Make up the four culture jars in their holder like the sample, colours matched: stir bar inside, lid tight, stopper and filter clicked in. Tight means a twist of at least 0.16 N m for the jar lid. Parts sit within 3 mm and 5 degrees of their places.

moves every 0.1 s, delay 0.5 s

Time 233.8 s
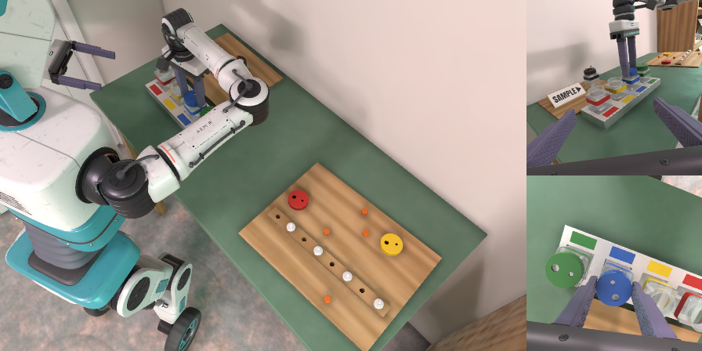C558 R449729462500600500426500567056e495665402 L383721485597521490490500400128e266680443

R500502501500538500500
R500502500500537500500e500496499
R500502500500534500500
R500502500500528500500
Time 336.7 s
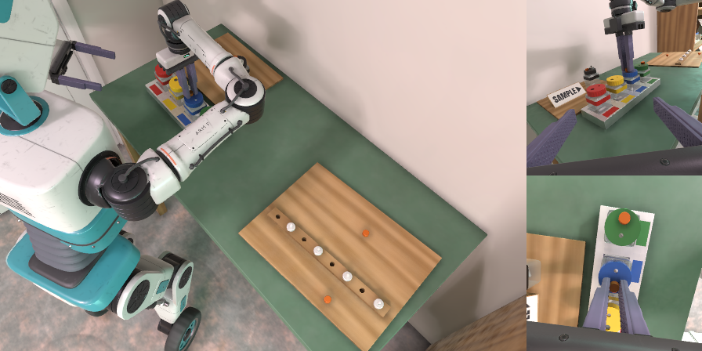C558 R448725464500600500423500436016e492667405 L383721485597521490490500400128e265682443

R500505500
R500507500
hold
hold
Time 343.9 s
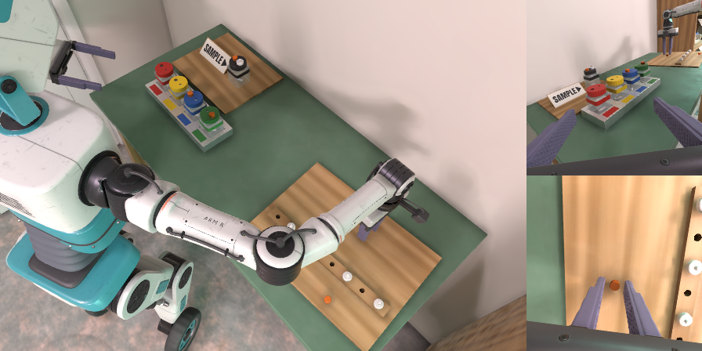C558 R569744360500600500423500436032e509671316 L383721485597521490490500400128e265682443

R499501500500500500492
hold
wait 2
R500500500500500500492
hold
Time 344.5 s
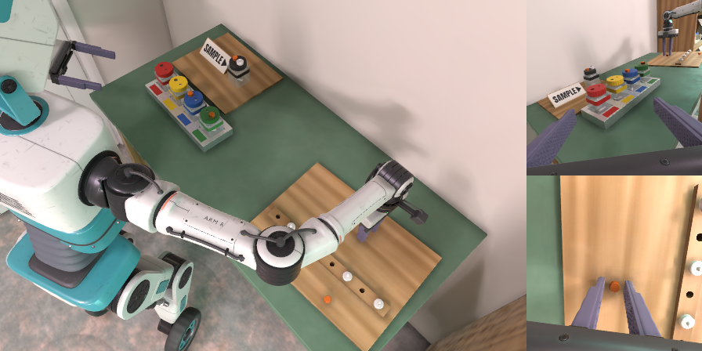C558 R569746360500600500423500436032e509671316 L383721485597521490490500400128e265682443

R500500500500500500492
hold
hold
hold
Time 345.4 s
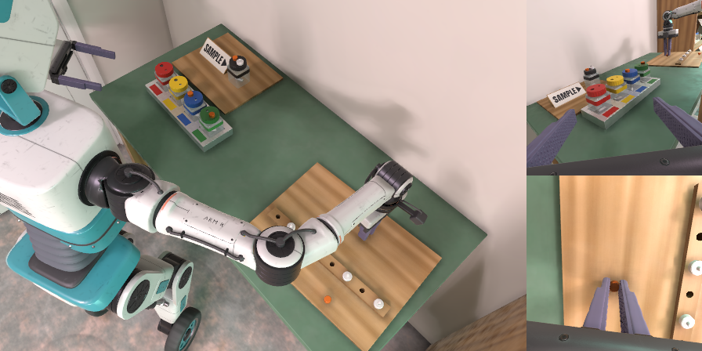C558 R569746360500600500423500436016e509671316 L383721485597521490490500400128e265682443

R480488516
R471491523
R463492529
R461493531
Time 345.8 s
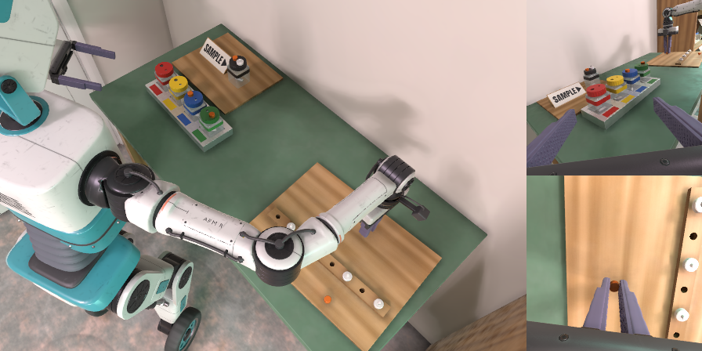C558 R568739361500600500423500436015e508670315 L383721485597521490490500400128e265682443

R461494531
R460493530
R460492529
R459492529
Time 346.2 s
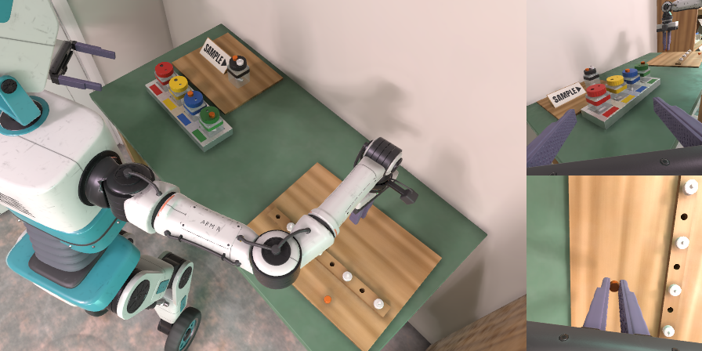C558 R560734368501600500423500436015e508670313 L383721485597521490490500400128e265682443

R458492530
R459492530
R460492530
R461493530
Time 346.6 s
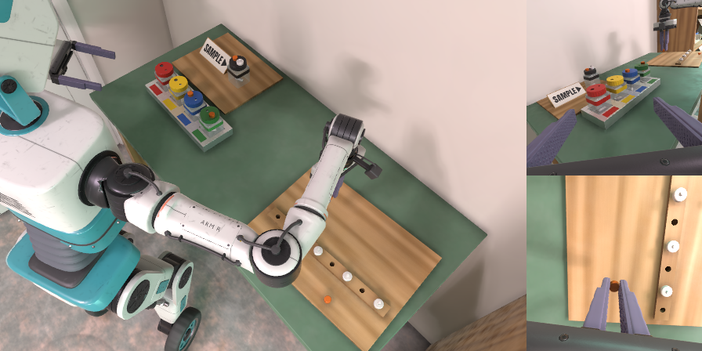C558 R542731381501600499423500436015e508670314 L383721485597521490490500400128e265682443

R462494530e508501529 Le500501500
R461495530
R460494531
R459494532
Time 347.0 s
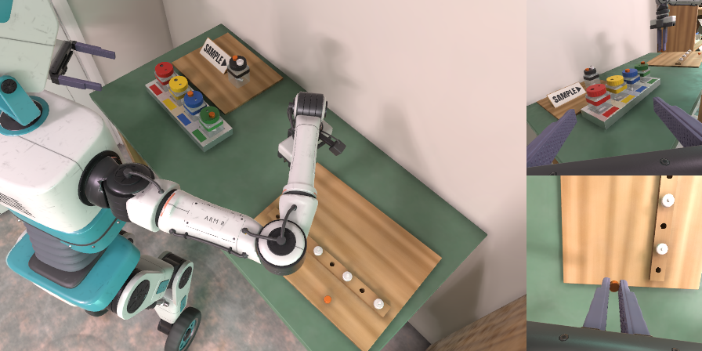C558 R524727394501600500423500436015e511671321 L383721485597521490490500400128e265682443

R459494533
R460494533
R461495533
R463497534e495496545
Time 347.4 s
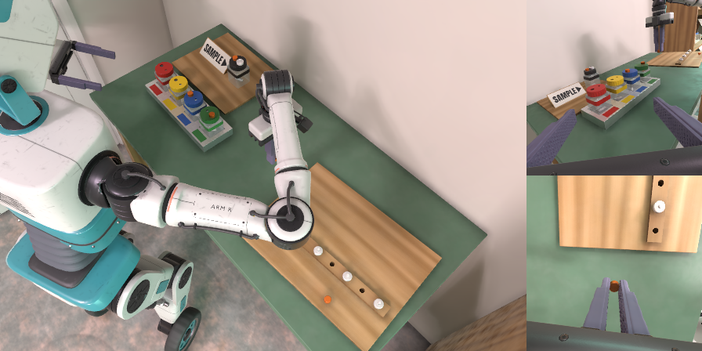C558 R507724407501600499423500436015e515672334 L383721485597521490490500400128e265682443

R464498535e491494545
R465497535e488489543 Le500500500
R466498536e485488542
R467499537
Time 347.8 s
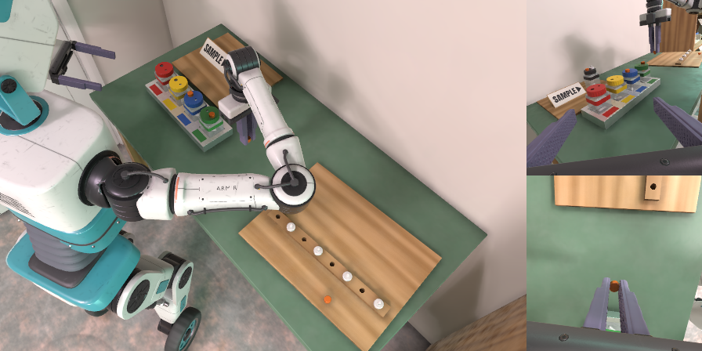C558 R489721421501600499423500436015e516673354 L383721485597521490490500400128e265682443

R467499538
R468498538
R469498538
R469498537
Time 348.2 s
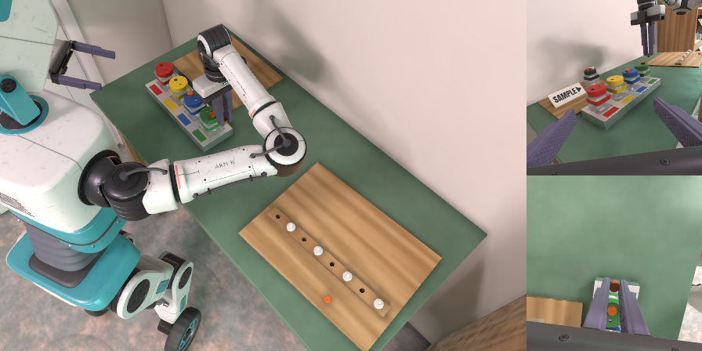C558 R471720438500600499423500436015e510669379 L383721485597521490490500400128e265682443

R467499537
R467499537
R469500536
R474500531
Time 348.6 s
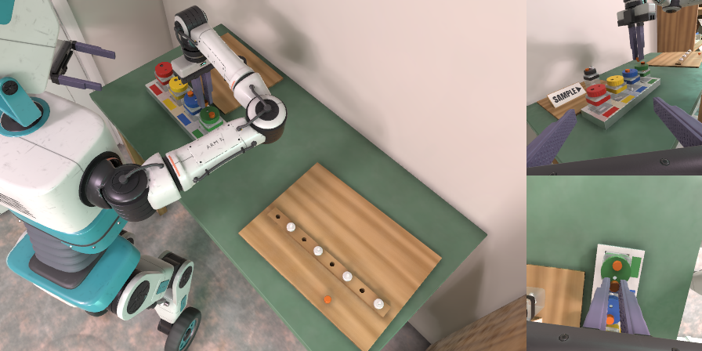C558 R459719452500600499423499436015e502668393 L383721485597521490490500400128e265682443

R480500524
R488503516
R493507510
R497507505
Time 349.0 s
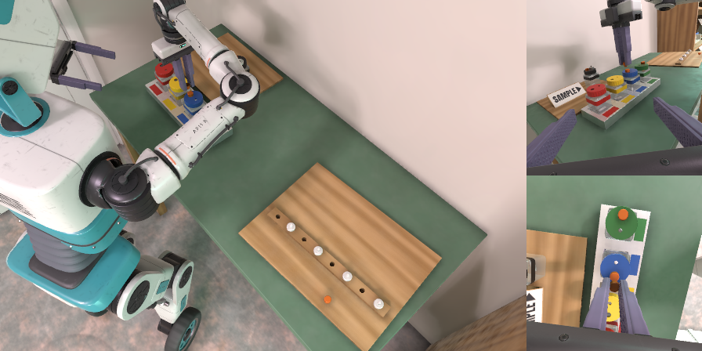C558 R444719468500600499423499436015e487666409 L383721485597521490490500400128e265682443

R500504502
R501503501
R500503501
R500503500
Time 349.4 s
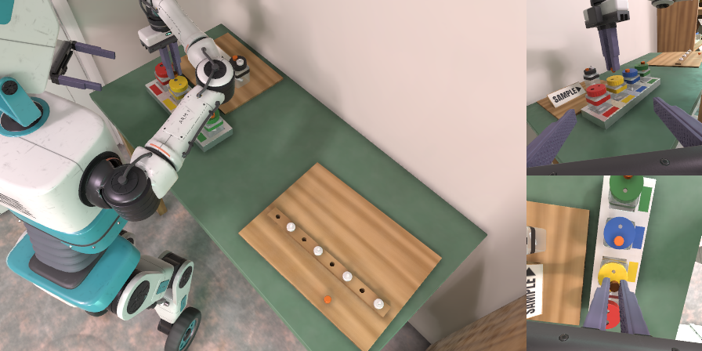C558 R435719479500600499423500436015e475665417 L383721485597521490490500400128e265682443

hold
R500502500
R500503500
hold
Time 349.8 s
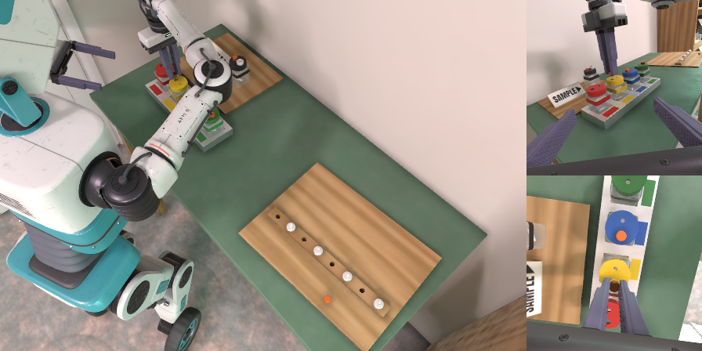C558 R434722480500600500423500436015e474666418 L383721485597521490490500400128e265682443

hold
hold
R500501500
hold
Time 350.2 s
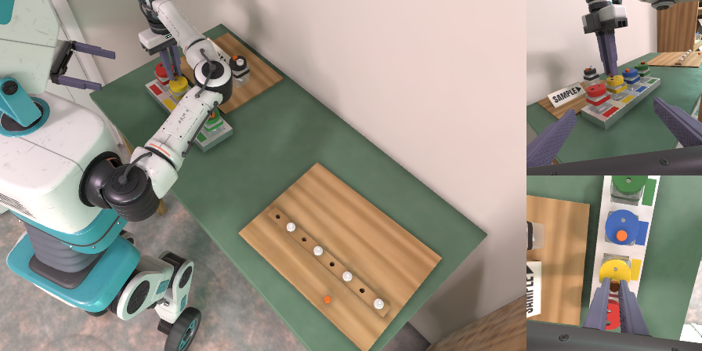C558 R434723480500600500423500436015e474666418 L383721485597521490490500400128e265682443

R501502501
R501502501
R500502501
R500502500
R500501500
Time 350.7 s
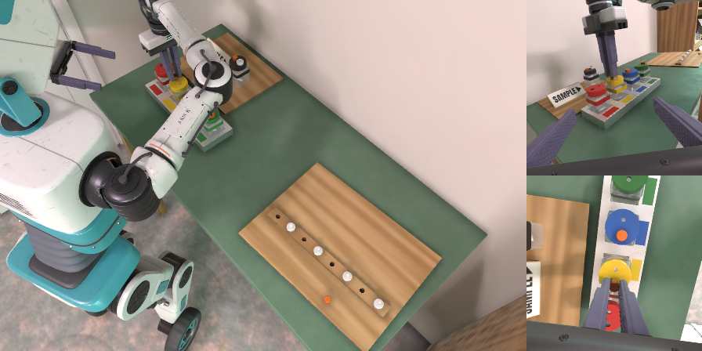C558 R434723480500600500423500436015e474667418 L383721485597521490490500400128e265682443

hold
hold
hold
R499499500
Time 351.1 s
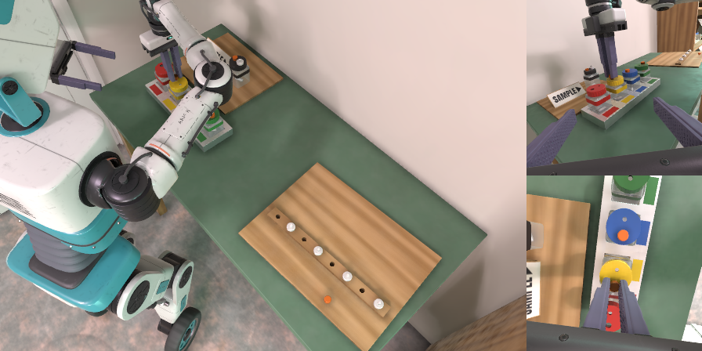C558 R434724481500600500423500436015e474667418 L383721485597521490490500400128e265682443

hold
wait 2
R501500500
hold
hold
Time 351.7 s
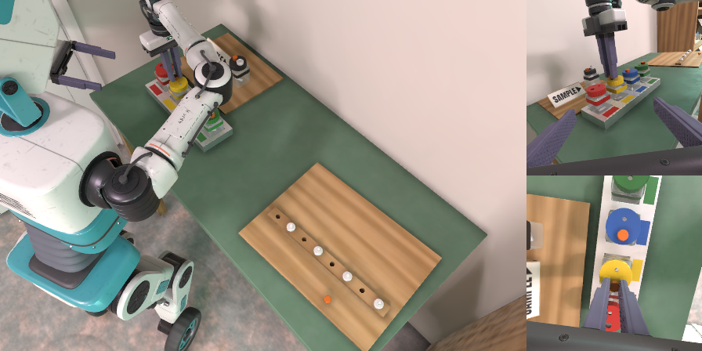C558 R434724481500600500423500436015e474667418 L383721485597521490490500400128e265682443

hold
R499500499
hold
hold
R500500499
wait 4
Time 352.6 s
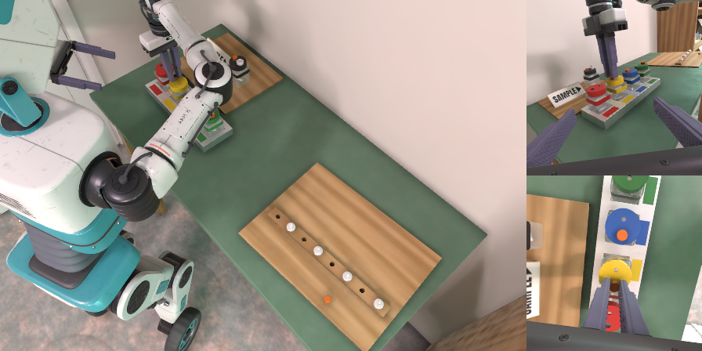C558 R434724480500600500423500436015e474667418 L383721485597521490490500400128e265682443

hold
hold
R500500501
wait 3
R499501500
hold
R500502500
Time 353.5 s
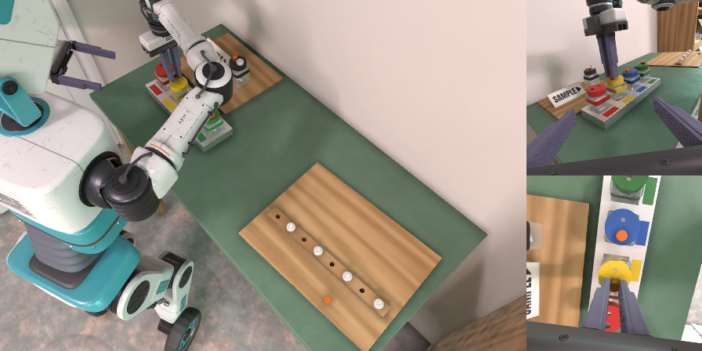C558 R434724480500600500423500436015e474667418 L383721485597521490490500400128e265682443

hold
R500502500
hold
hold
hold
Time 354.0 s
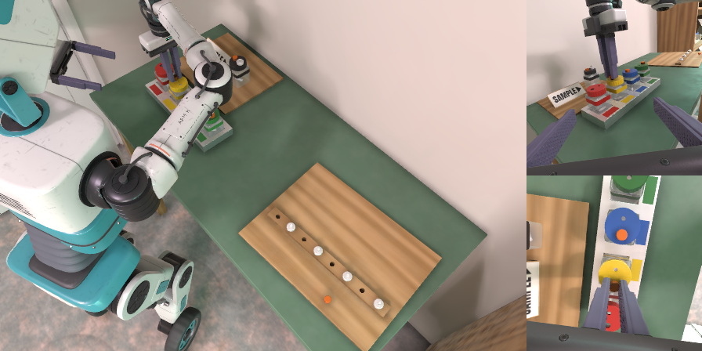C558 R434724480500600500423500436015e474667418 L383721485597521490490500400128e265682443

R500501500
R500503501
R500504501
R500504501
R501504501
R501505501
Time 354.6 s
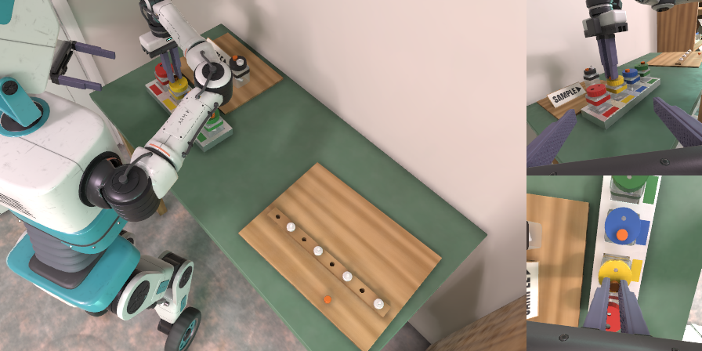C558 R434725480500600500423500436015e474668418 L383721485597521490490500400128e265682443

R501506500
R501507500
hold
R501508500500500500500
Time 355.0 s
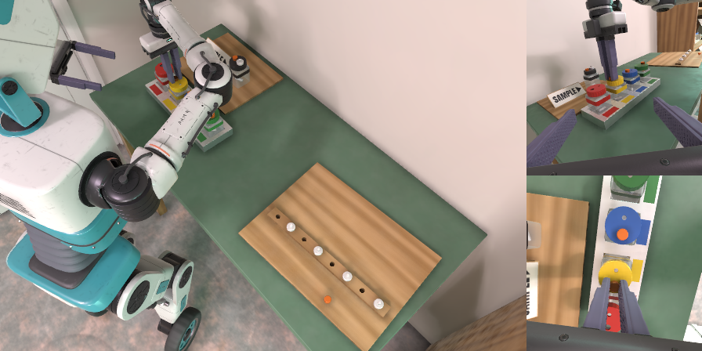C558 R434726481500600500423500436015e474668418 L383721485597521490490500400128e265682443

hold
hold
R501506500
R501504500
R501503500
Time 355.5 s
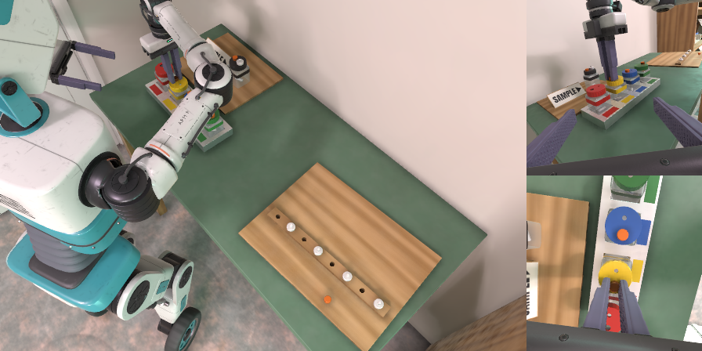C558 R434726481500600500423500436015e474668418 L383721485597521490490500400128e265682443

R501501500
R501500500
R501499500
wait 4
R500500500
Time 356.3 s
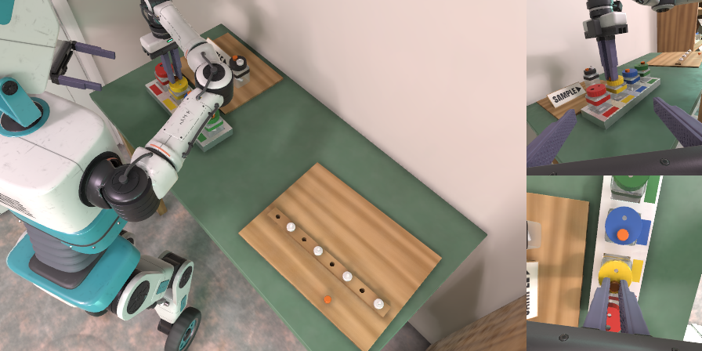C558 R434726481500600500423500436015e474668417 L383721485597521490490500400128e265682443

R500500500500500500514
R500500500500500500511
hold
hold
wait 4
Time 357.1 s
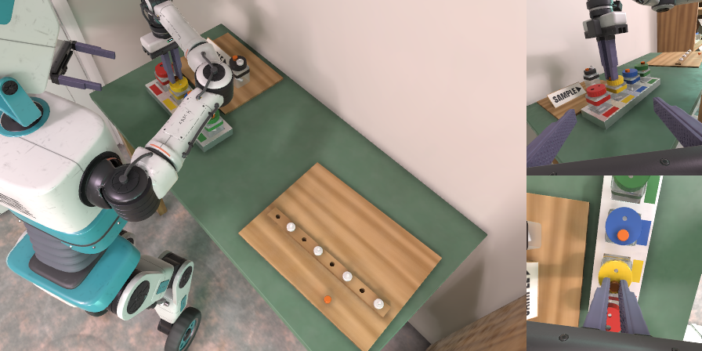C558 R434726481500600500423500436016e474668417 L383721485597521490490500400128e265682443

R500493500
R501486499
R504484496
R508487491
R514493484
R520499476
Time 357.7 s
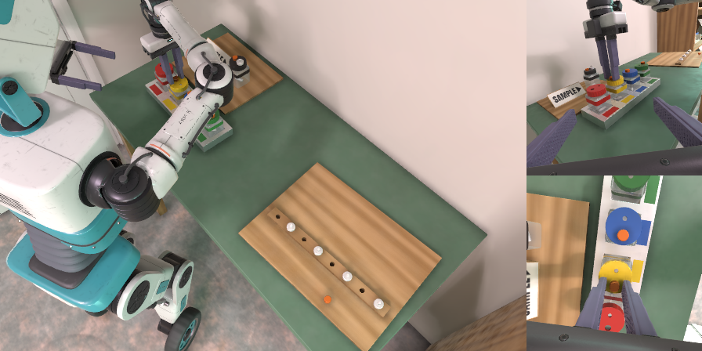C558 R434726481500600500423500436026e474668417 L383721485597521490490500400128e265682443

R526501469
R529500465
R531500463
R533501463499500500505
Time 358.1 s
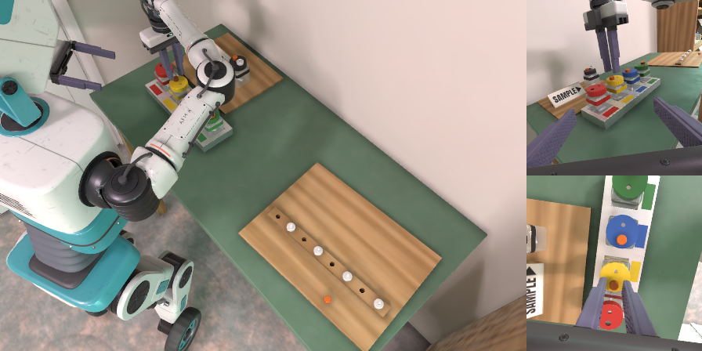C558 R436720479500600500423500436026e476665416 L383721485597521490490500400128e265682443

R534501462
R534501461
R533500460
R532500460
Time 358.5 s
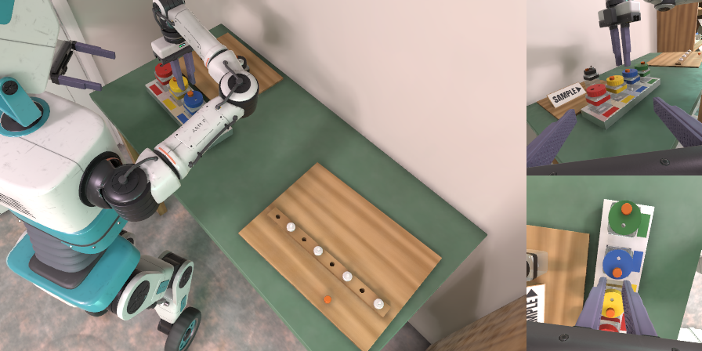C558 R447719466500600501423500436026e490666406 L383721485597521490490500400128e265682443

R531501460
R530502459
R529504459
R528505459499500500503e509500450
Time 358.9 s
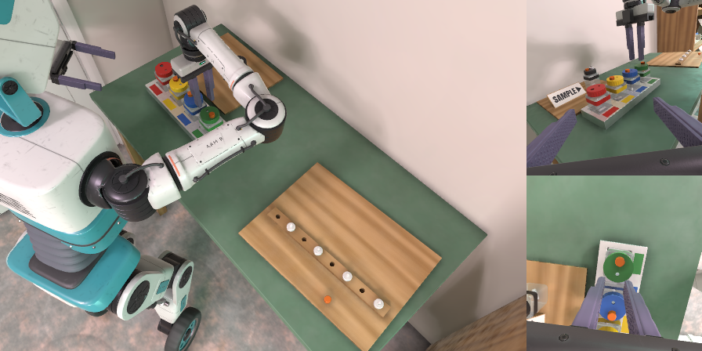C558 R463720448500600501423500436031e507669385 L383721485597521490490500400128e265682443

R527504458
R526503455
R525504455
R525504457499500500495
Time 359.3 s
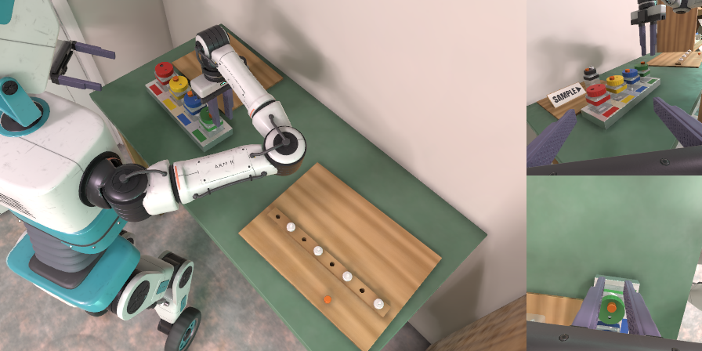C558 R475720432500600501423500436031e513670369 L383721485597521490490500400128e265682443

R525505458
R525507457
R526509456500500500505
R526510456
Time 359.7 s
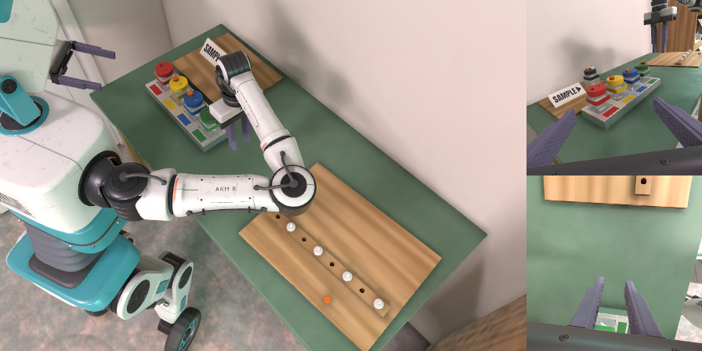C558 R487722413500600501423500436034e516671345 L383721485597521490490500400128e265682443

R524508455
R522507455499500499500e472499459
R521505456e472500465
R522503456499500500504e472500469
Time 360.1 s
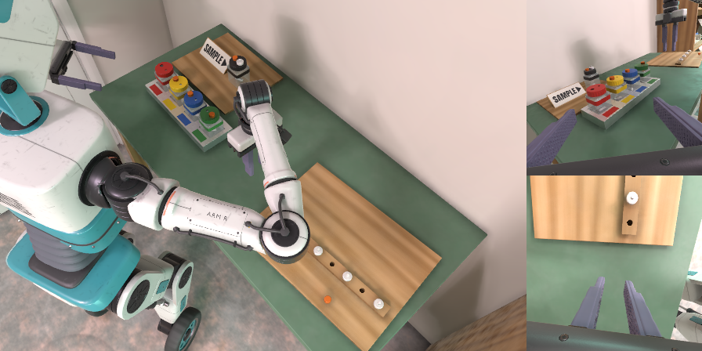C558 R499724395500600500423500436029e511671322 L383721485597521490490500400128e265682443

R524504456
R525505456
R525505456
R525506456500500499505e478501484
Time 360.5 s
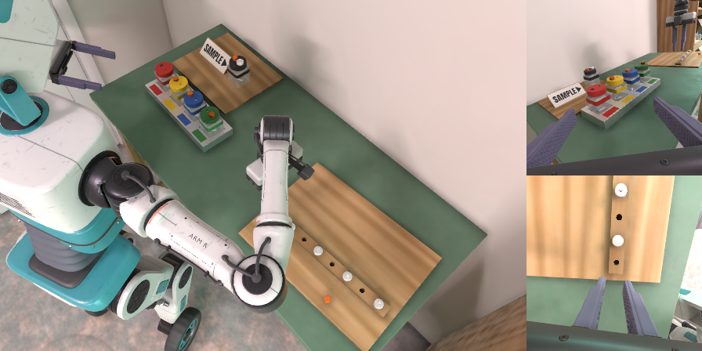C558 R509728375500600501423500436029e499669301 L383721485597521490490500400128e265682443

R524508456e480503487
R523508457499500500497e485501490
R522506459499500500500e488499493
R521505461e490499494
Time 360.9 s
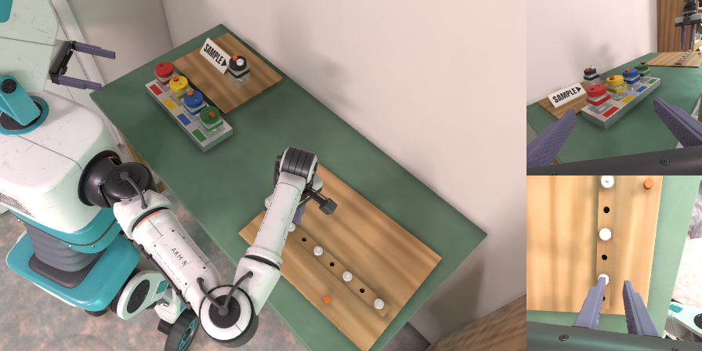C558 R520730356499600500423500436029e487669288 L383721485597521490490500400128e265682443

R518506464e493503496
R516507468
R511514477
R505517487
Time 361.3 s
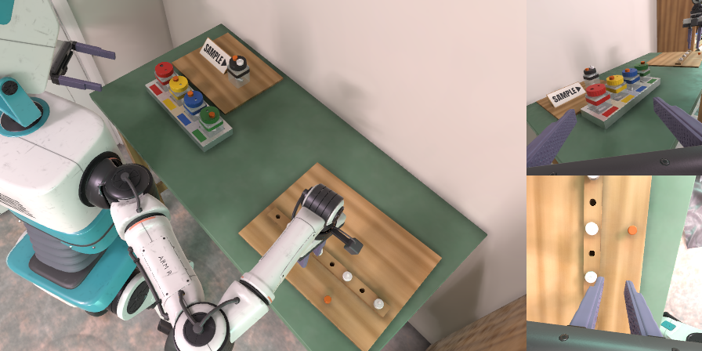C558 R530733337499600500423500436034e479669282 L383721485597521490490500400128e265682443

R502515495
R502510499
R501507500
R501506500
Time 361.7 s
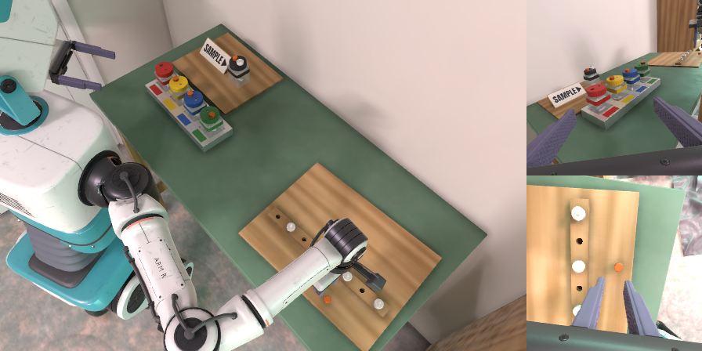C558 R538736321499600500423500436031e475669280 L383721485597521490490500400128e265682443

R501506499
R501505500
R501505500
R501504500
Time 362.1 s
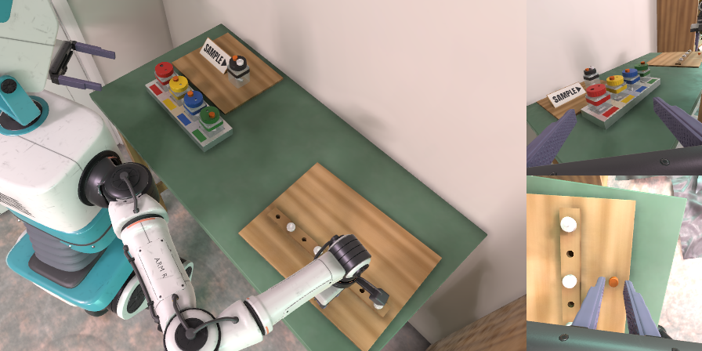C558 R540742317499600500423500436031e475670280 L383721485597521490490500400128e265682443

hold
R500501500
hold
hold
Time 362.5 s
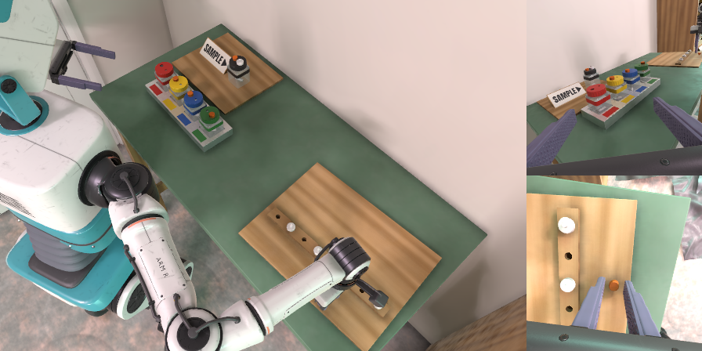C558 R541745317500600500423500436031e476670281 L383721485597521490490500400128e265682443

R499500501
R498500501500500500492
Re499504499
hold
hold
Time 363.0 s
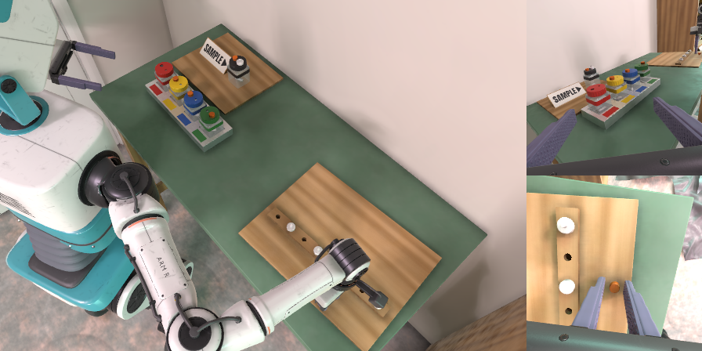C558 R541746317500600500423500436031e476670281 L383721485597521490490500400128e265682443

R500499500500500500492
hold
R500500500500500500492
hold
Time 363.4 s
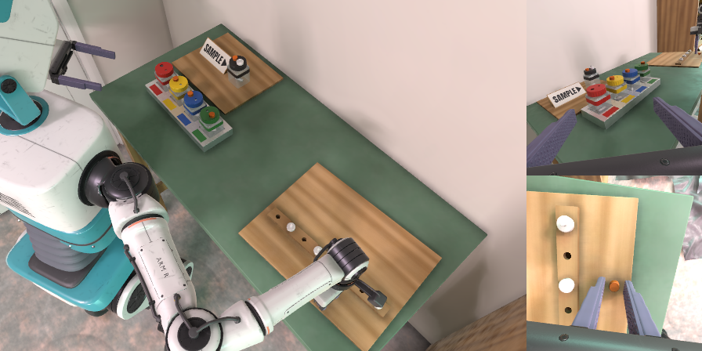C558 R540746317500600500423500436031e475671280 L383721485597521490490500400128e265682443

hold
hold
R500493501500500500493
R500486501
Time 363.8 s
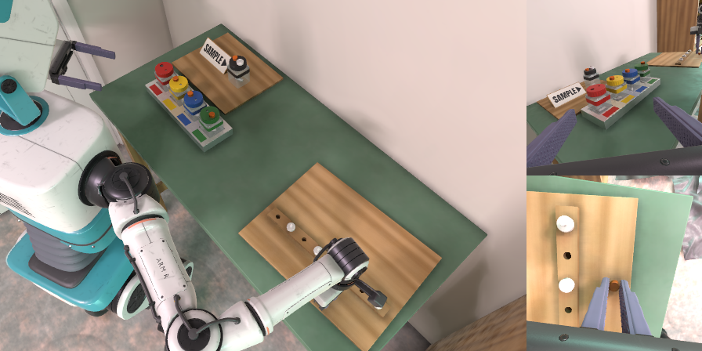C558 R540746317500600500423500436018e475671280 L383721485597521490490500400128e265682443

R499481503
R497479507
R492483515
R486489524e502500501
R481492534e504502502
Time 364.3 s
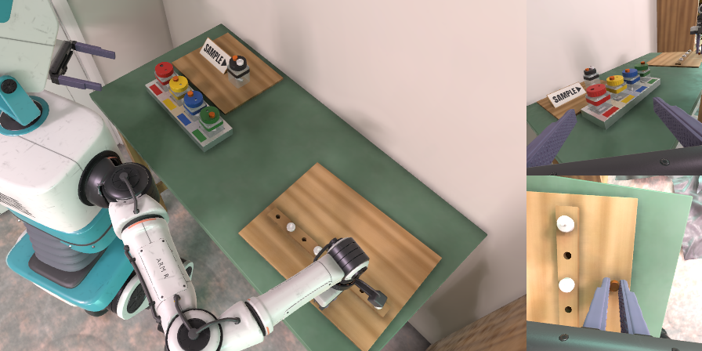C558 R540745317500600500423500436015e475671280 L383721485597521490490500400128e265682443

R480493541e509501505
R478493544e513501507
R476493544
R476494544
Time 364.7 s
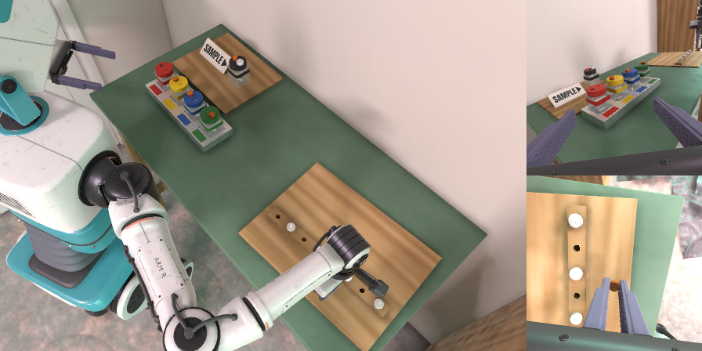C558 R539736321500600500423500436015e475669280 L383721485597521490490500400128e265682443

R475495544
R476494545
R476495546e527504522
R477494545e528505526
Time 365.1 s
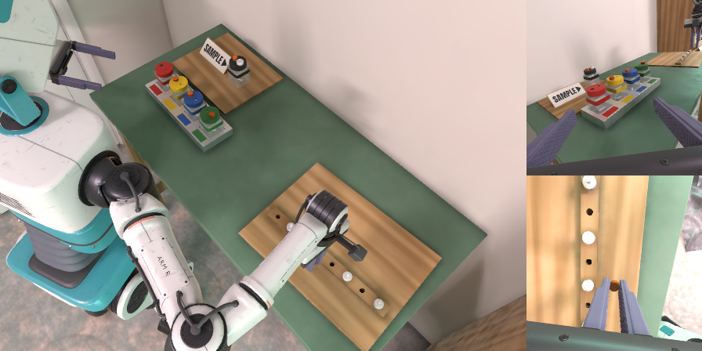C558 R530733338500600499423500436015e479669282 L383721485597521490490500400128e265682443

R477493543e528503529
R477492543
R478492543
R477493544
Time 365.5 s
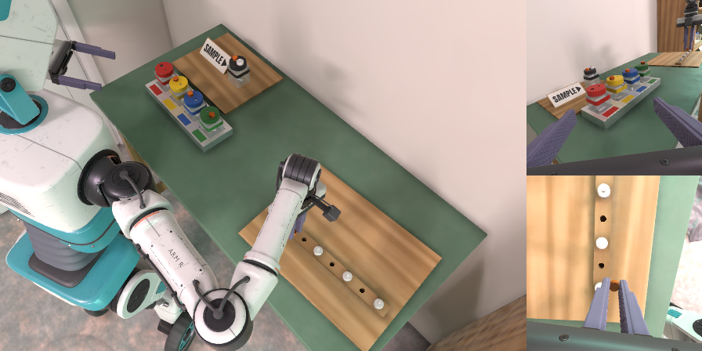C558 R519730357500600499423500436015e488668289 L383721485597521490490500400128e265681443

R476492545
R476493545
R476493545
R476493545
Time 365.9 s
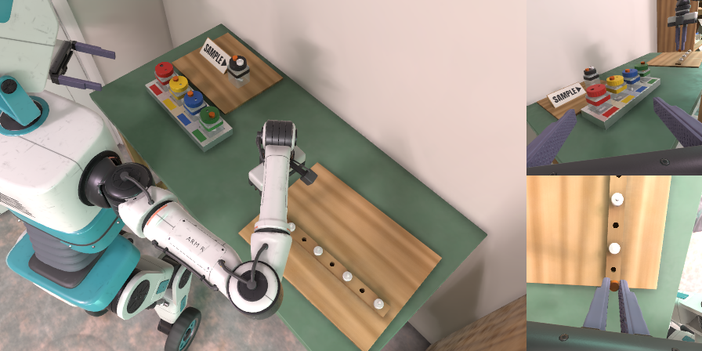C558 R509727376500600500423500436015e501670302 L383721485597521490490500400128e265682443

R476492545e509498554 Le500500500
R475494544
R474495544
R472496543
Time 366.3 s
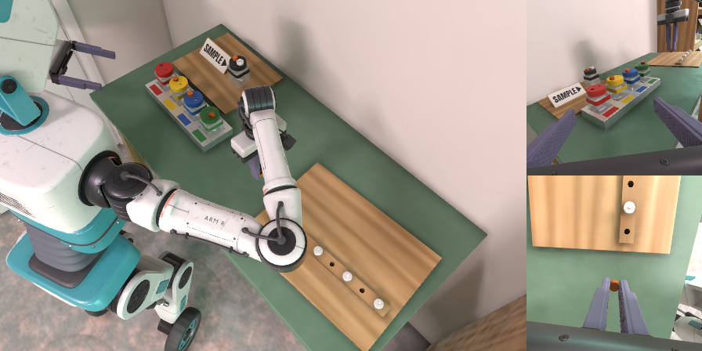C558 R497724398500600499423499436015e514671330 L383721485597521490490500400128e265682443

R470496542
R470497541
R470498540
R470499539
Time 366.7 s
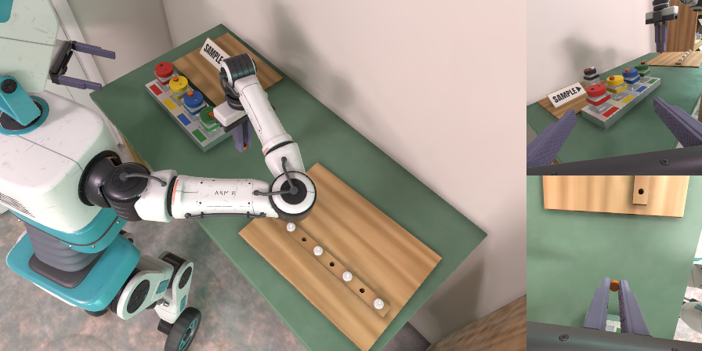C558 R487721415500600499423499436015e516670348 L383721485597521490490500400128e265682443

R469500538e480495542
R467502537e477493540
R466502537e474496539
R467502538
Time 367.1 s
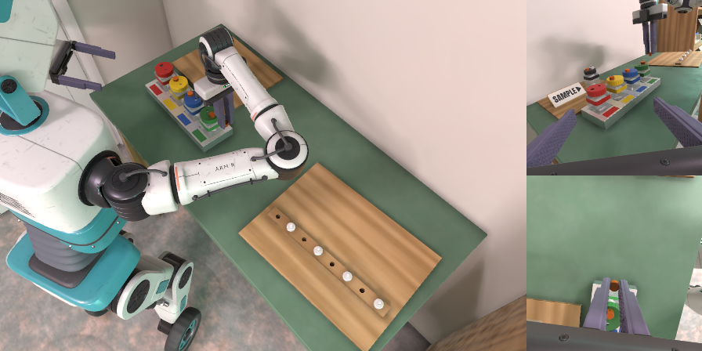C558 R474719433500600499423499436015e512670372 L383721485597521490490500400128e265682443

R469500539
R469500540
R468499541
R468500540
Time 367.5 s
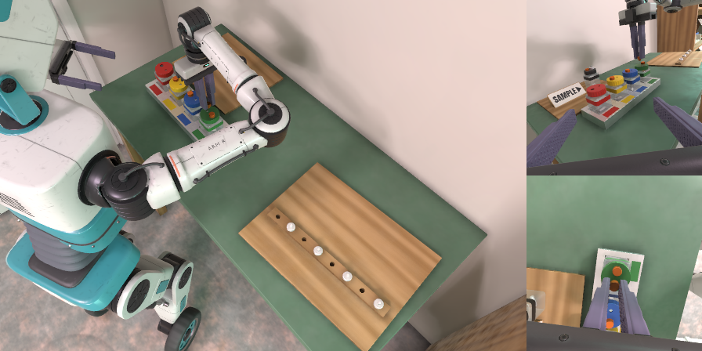C558 R460719450500600499423499436015e503668391 L383721485597521490490500400128e265682443

R468501539
R468501539
R468500538
R472500534
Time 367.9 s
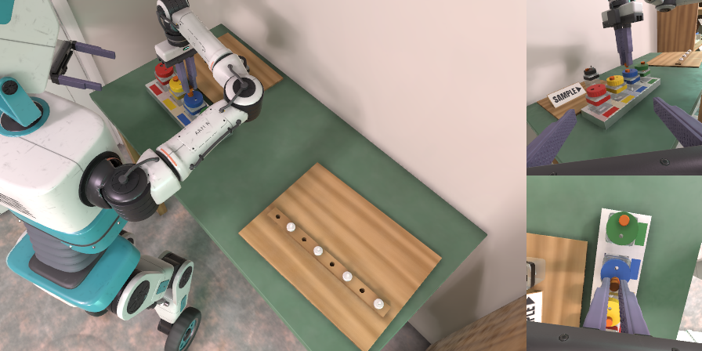C558 R446720467500600499423499436015e489667407 L383721485597521490490500400128e265682443

R478501529
R487503520
R494504511
R499503505
